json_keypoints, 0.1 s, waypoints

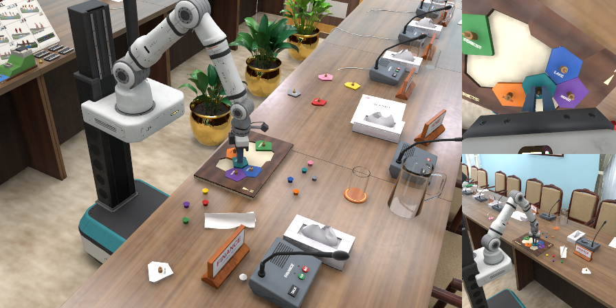R 535 77 42, 0 0 -100, 67 -74 0, 12. Base. Camera 1315 -1108 1105, -46 66 -59, 81 59 3
{"arm": {"points": [535.3, 76.4, 162.5, 524.6, 88.7, 42.5, 545.7, 65.1, 42.4]}, "base": [0.0, 0.0, 0.000]}

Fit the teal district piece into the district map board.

{"arm": {"points": [534.8, 76.3, 156.7, 528.3, 84.3, 36.7, 541.8, 69.6, 36.7]}}
